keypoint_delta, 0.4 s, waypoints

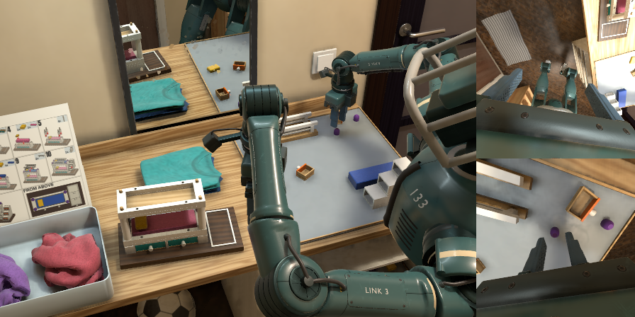R 301 1145 1510, 0 100 0, 67 0 74, 34. L 29 771 787, 0 100 0, 21 0 98, 110. Base. Camera 1205, -1 65 76, 100 1 0

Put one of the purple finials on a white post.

R499536497501499500500499501 L500500500 B500500500
